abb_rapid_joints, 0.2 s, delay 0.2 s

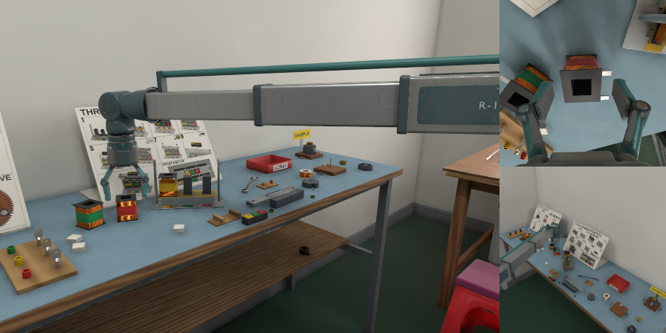R joints -24 87 241 245 0 -87 -131, 910 389 63, 0 0 -100, -41 -91 0, 76. Torso joints 655. Base. Camera 43 772 384, 70 -66 -26, -68 -73 1
MoveAbsJ [-24.4,86.7,241.0,244.5,-0.2,-86.8,-131.5], vmax, fine, tool0;
g_MoveTo 75.6;
Set_torso [655.0];
Set_base [0.0,0.0,0.0];

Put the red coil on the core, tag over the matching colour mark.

MoveAbsJ [-24.4,85.9,241.4,244.9,-0.2,-85.8,-131.5], vmax, fine, tool0;
Set_base [-0.2,0.0,0.0];
